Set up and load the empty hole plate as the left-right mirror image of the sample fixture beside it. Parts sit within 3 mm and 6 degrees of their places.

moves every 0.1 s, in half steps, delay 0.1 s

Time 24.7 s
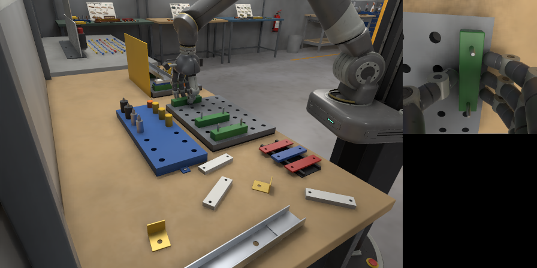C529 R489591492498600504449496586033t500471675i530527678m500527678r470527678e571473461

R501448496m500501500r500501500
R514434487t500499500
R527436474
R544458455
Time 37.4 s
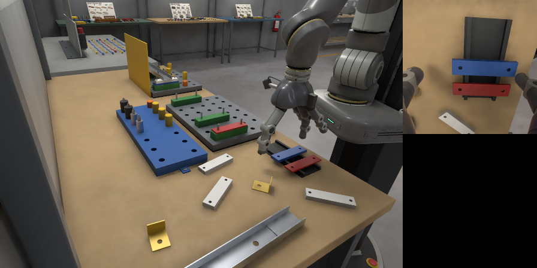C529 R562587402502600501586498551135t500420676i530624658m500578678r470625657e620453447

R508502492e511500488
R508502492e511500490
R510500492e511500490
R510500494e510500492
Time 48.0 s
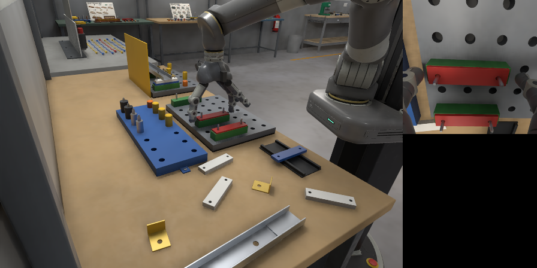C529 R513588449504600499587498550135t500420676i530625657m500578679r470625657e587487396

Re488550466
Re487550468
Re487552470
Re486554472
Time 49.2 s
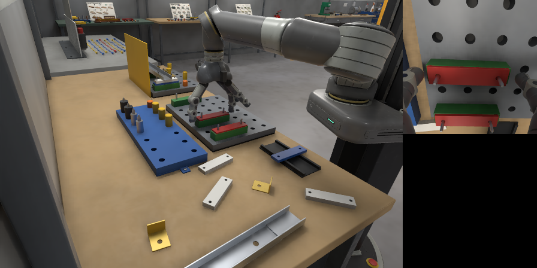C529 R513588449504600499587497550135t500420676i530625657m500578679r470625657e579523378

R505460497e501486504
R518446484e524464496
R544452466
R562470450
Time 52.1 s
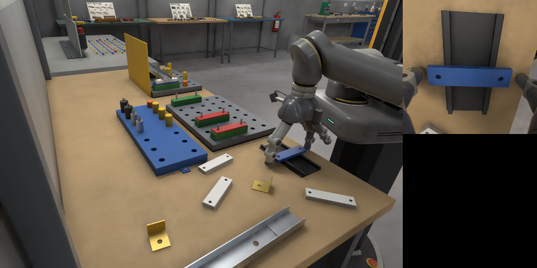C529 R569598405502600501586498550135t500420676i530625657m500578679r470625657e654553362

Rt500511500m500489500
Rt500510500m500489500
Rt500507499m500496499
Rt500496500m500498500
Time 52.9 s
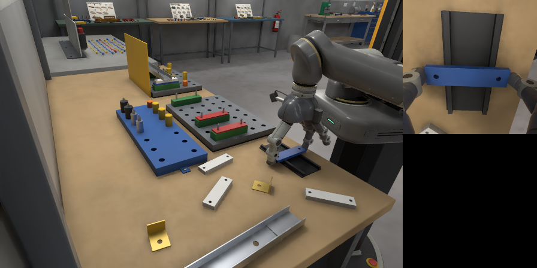C529 R569598405502600501586498550115t500426676i530621660m500565678r470621660e654552362

Rt500520501i500492506r500492506
R500484500i500492506r500492506
R500452502i500492505r500492505
R488432516t500518501i500492505r500492505
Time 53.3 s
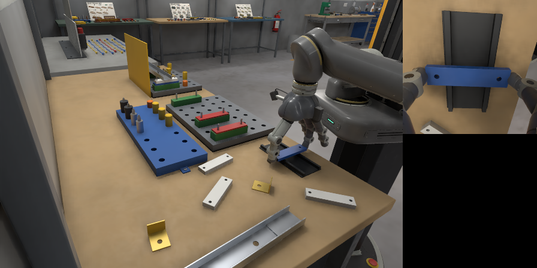C529 R569595405502600501586498550114t500428676i530611668m500565678r470611668e654551362

R468428535i500492505
R450438551t500517501i500492504r500494504
R438456565
R430474573
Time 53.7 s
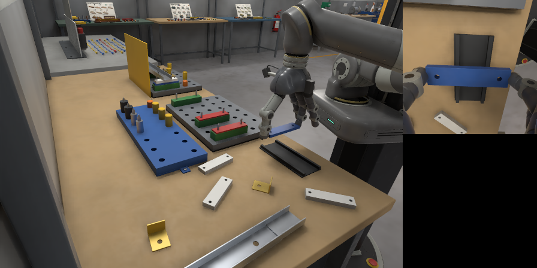C529 R561581414502600501586498550114t500428676i530600674m500565678r470603673e644534361

R426488574t500516501i500495502m500475500r500500499
R426496574t500516501m500474500r500502499
R427498577t500518501m500473499r500500499
R429498577r500498501
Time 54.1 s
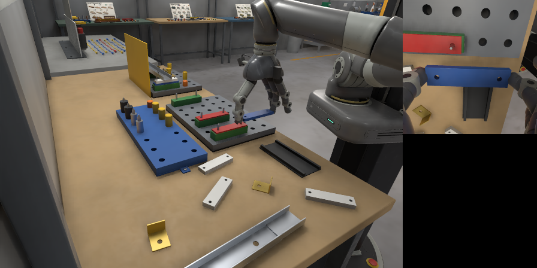C529 R545578431503600500586497551114t500428676i530595676m500565678r470603673e618524363

R432498576
R433498572501500502500r500497501
R432500576e405498542
R427500577e403502550
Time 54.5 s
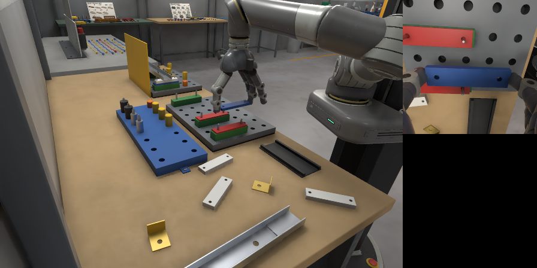C529 R529577448503600501586497551114t500428676i530595676m500565678r470598675e594519372

R425502576r500497501
R425502576
R429502577
R431502578
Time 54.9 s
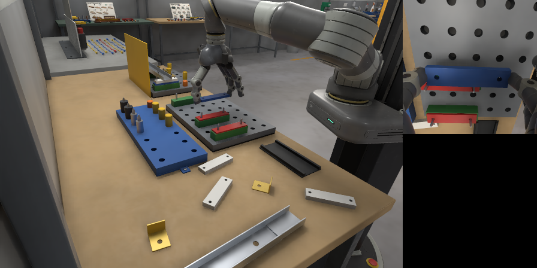C529 R513577465503600501586497551114t500428676i530595676m500565678r470595676e573518385

R429502577
R427502577
R427500577e437514577
R438506565
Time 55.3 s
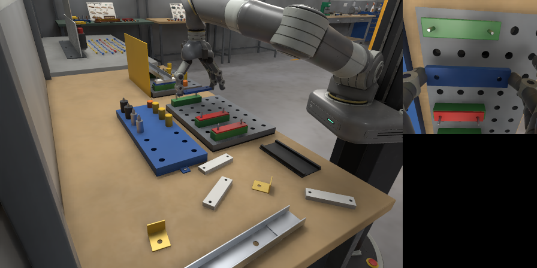C529 R497577483503600501586497551114t500428676i530595676m500565678r470595676e557517402

R456522545
R474524522
R490514506
R498504500
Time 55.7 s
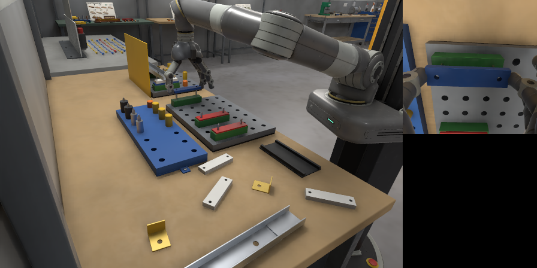C529 R489580492503600501586497551114t500428676i530595676m500565678r470595676e548521414

hold
hold
R500502500502500500500
R500504498
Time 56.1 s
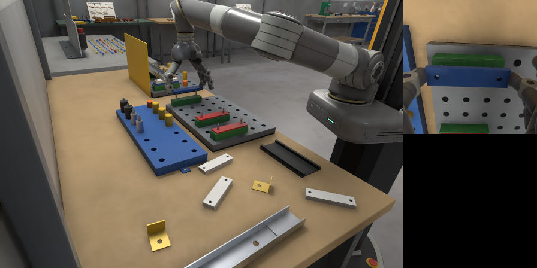C529 R489581492502600501586497550114t500428676i530595676m500565678r470595676e548521414

R500510498502500500500
R500514498
hold
R502502500
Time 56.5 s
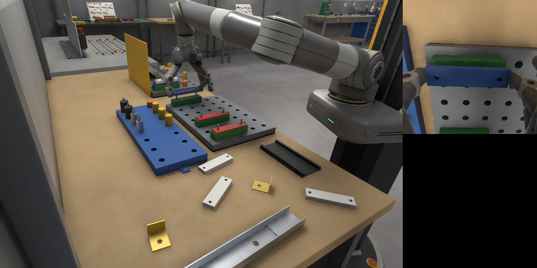C529 R489583492502600503586497550114t500428676i530595676m500565678r470595676e548523413

hold
R500500500
hold
R500506500
R500514500
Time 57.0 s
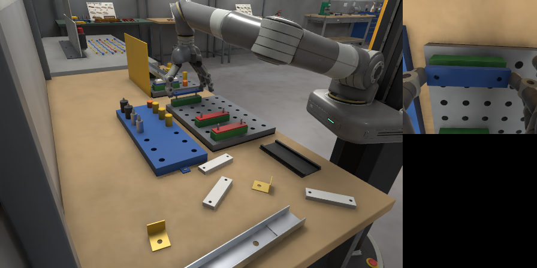C529 R489583492502600503586497550114t500428676i530595676m500565678r470595676e548524412

R500518500
R500516500
R502510500
hold
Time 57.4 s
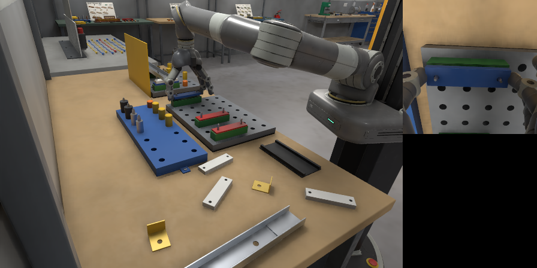C529 R489587492502600502586497550114t500428676i530595676m500565678r470595676e548526412

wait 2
Rt500509501m500487500
Rt500501500m500500501
R500500500t500498500m500501500
Rt500497500m500502500
Rt500496501m500503500
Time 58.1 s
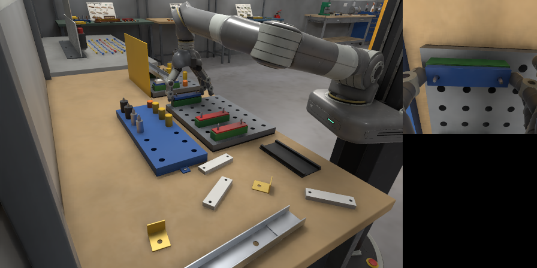C529 R489587492502600502586497550118t500426676i530595676m500568678r470595676e548526412

Rt500493501i500509496m500509500r500508496
Rt500493500i500517491m500510500r500516491
Rt500496500i500517490m500507500r500517490
R503490486t500501500i500516489r500516490
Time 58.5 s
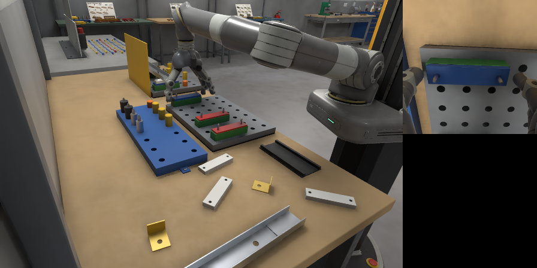C529 R489587492502600503586497550134t500419676i530606671m500577678r470606670e548526412

R511472464t500501500i500514489r500512491
R516454444i500511492r500510492e531478460
R515444432i500507495r500507494e538472456
R510454443e533472467
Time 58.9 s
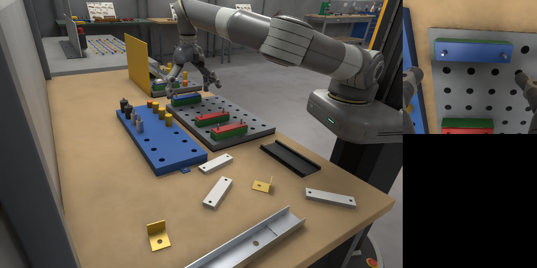C529 R491580483501600503586497550135t500420676i530623658m500578678r470621660e552523406

R506478475r500503498e516484487
R501496496i500500499e502496500
Re497500503
Ri500503497
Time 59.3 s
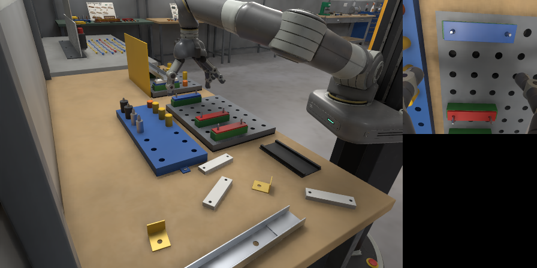C529 R492575477502600503586497550135t500420676i530622659m500578678r470625657e556520402

Rt500499500i500503497m500501500r500498502
Rt500496500i500496503m500504500r500490508
Rt500492500i500488508m500508500r500478515
Rt500494501i500480513m500510500r500476516
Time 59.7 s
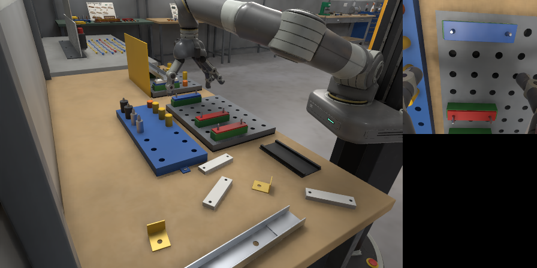C529 R492575477502600503586497550140t500417676i530616664m500581678r470619662e556520402

Rt500493500i500478511r500476513
Rt500495500m500504500
Rt500496499
hold
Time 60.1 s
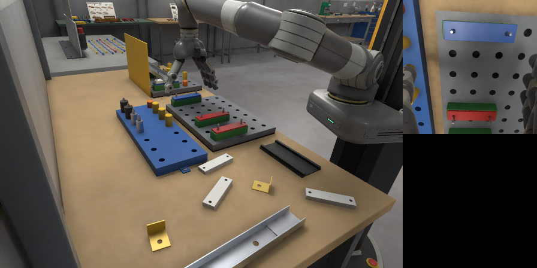C529 R492575477502600502586497550152t500409676i530590679m500591678r470592677e556519402

hold
Re503486503
Rt500499500e513462505
Re518444511
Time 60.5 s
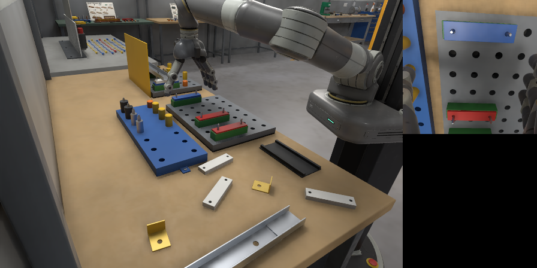C529 R492575477502600503586497550152t500408676i530591678m500591678r470591678e556518402

Re521440514
Re521442516
Re522444520
Re521444524
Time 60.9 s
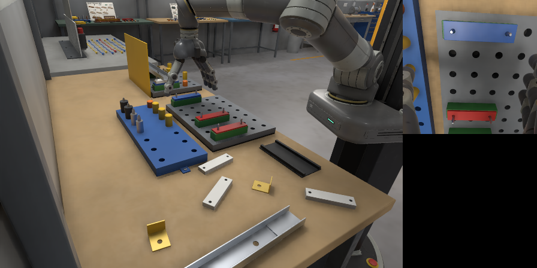C529 R492575477502600502586497550152t500407676i530591678m500591678r470591678e561505405

Re520446526
Re521448530
Re520450534
Re520452536
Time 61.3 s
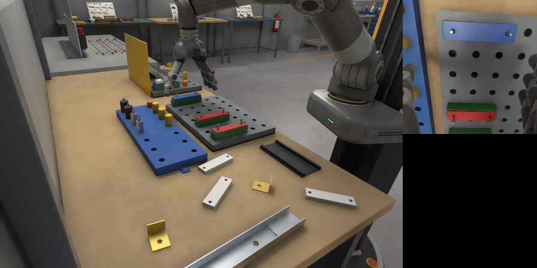C529 R492576477502600502586497550152t500407676i530591678m500591678r470591678e565493412

Re520456536
Re519458538
Re519460540
Re516464541
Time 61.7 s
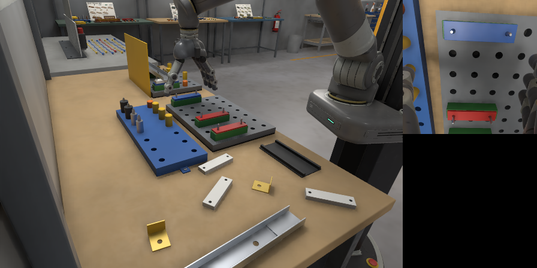C529 R492575477502600502586497550152t500407676i530591678m500591678r470591678e570483420

Re516468543
Re516470543
Re514474543
Re512476542
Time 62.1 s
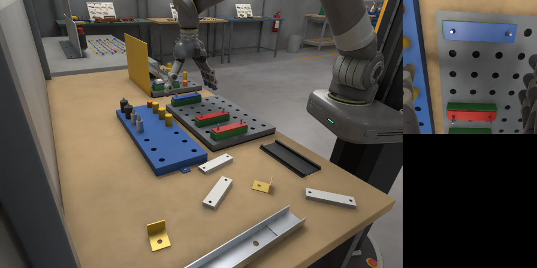C529 R492575477502600502586497551152t500407676i530591678m500591678r470591678e573476429

R500500500e512478542
Re511482540
Re511484540
Re511484540
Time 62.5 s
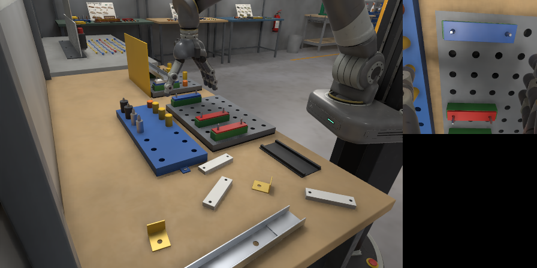C529 R492576477502600503586497551152t500407676i530591678m500591678r470591678e576471439

Re509486537
Re508490533
hold
hold
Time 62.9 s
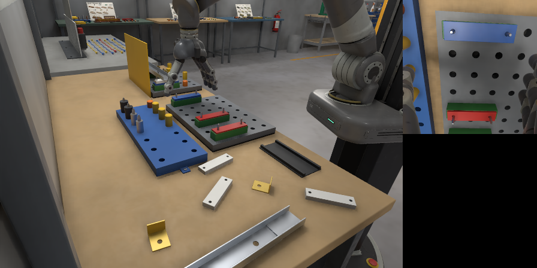C529 R492576477502600503586497550152t500407676i530591678m500591678r470591678e578468447

hold
hold
hold
R506502468500482500500t500509500i500491500m500491500r500491500
R514502435500464500500t500512500i500488500m500488500r500488500
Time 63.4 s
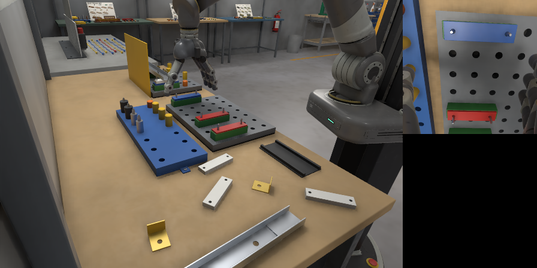C529 R492576476502600503585497552152t500407676i530590678m500590678r470590678e578468447

R517502414500454500500t500511500i500489500m500489500r500489500
R518504403500450500500t500508499i500489499m500490499r500489499
R517504399500446500500t500507500i500489500m500489500r500489500
R517500397500446500500t500507500i500489500m500489500r500488500
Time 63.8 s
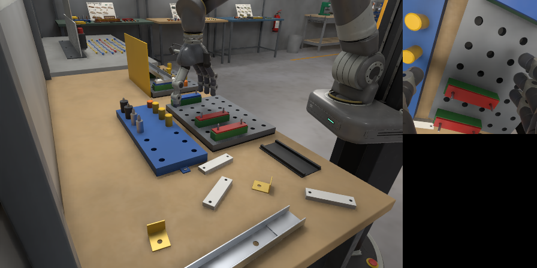C529 R496576459501600503565497576133t500420676i530576678m500576678r470576678e584465444

R519502400500446498500t500507500i500488500m500488500r500488500
R520502402499446498500t500507499i500488500m500489500r500488500
R522504404498448500500t500508499i500488500m500489500r500488500
R522504404498448500500t500509499i500488500m500488500r500488500
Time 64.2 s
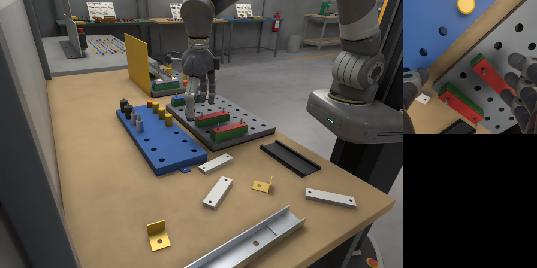C529 R501577434500600503522497597107t500429676i530559678m500560678r470559678e588463440

R518504402500446500500t500509500i500488500m500488500r500488500
R517506397500446500500t500510500i500488500m500488500r500488500
R519504398500448498500t500511500i500488500m500488500r500488500
R520502402499448498500t500511500i500488500m500488500r500488500
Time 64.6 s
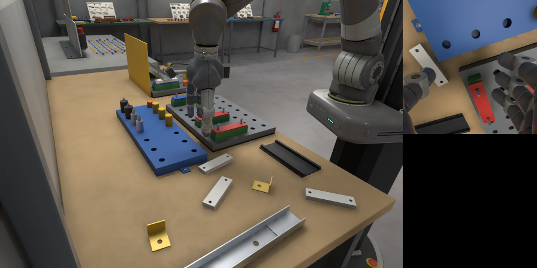C529 R505578411499600503480496598083t500440676i530545678m500546678r470545678e590463436

R520504404498446500500t500511500i500495500m500489500r500495500
R522506404500446500500t500512500i500495500m500495500r500495500
R523506401500446500500t500512500i500496500m500496500r500496500
R521506398498448500500t500512500
